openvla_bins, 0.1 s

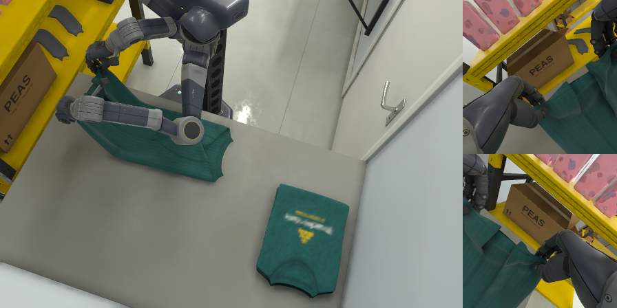R -469 -296 1372, -18 47 86, -98 -18 -11, 2, tips 16 41 123, 21 58 126, 3 58 125, -12 52 122, -28 54 109. L -517 -136 1298, -11 27 96, 89 45 -2, 2, tips 16 -41 123, 22 -58 126, 4 -58 126, -12 -52 122, -28 -54 109. Base. Camera 1409, 6 -40 -91

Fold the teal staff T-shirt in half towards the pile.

132 127 124 128 127 127 0 128 128 128 128 128 128 128 128 128 128 128 128 128 128 128 131 128 125 128 127 128 0 128 128 128 128 128 128 128 128 128 128 128 128 128 128 128 128 128 128
